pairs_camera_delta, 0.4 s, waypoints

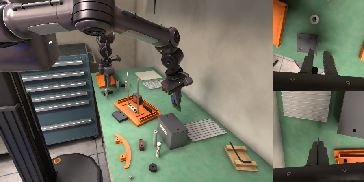R 184 41 741, 24 79 56, -84 46 -28, 1. L -175 -40 1019, 0 89 46, 57 38 -73, 20. Base. Camera 1329, 0 -89 -46

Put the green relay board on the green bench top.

R: position x=+61 y=+56 z=-76 rotation rx=+6.5 ry=+11.2 rz=-9.5 grip=-1 | L: position x=+46 y=-42 z=-55 rotation rx=-0.1 ry=+0.0 rz=+0.0 grip=+41 | base forward=+0 left=+0 turn_left=+0.0
